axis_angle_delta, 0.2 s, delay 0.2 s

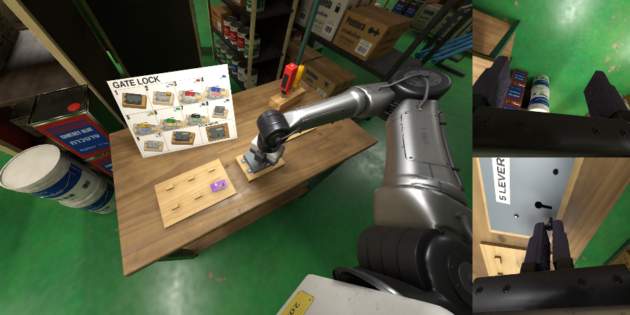R 374 -303 93, 0 -1 -100, -98 -20 0, 8. L 46 519 444, 0 0 -100, 0 100 0, 94. Base. Head -39 58. Camera 213 -44 581, 41 -34 -85, -64 -77 0

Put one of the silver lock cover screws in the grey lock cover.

right position: 1.0 2.9 -0.9; rotation: 0.05 0.02 1.00 5.5; gripper: 0.0
left position: -0.1 0.0 0.0
base: 0.0 0.0 0.0
